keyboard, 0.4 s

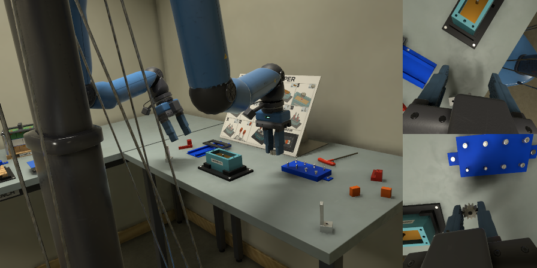R 189 350 995, 1 100 0, 68 -1 -74, 27. L -107 320 1164, 34 91 -22, -53 0 -85, 70. Base. Camera 1238, -3 27 96, 99 10 0

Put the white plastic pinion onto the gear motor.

R> a69 r5 w39 e3 x5
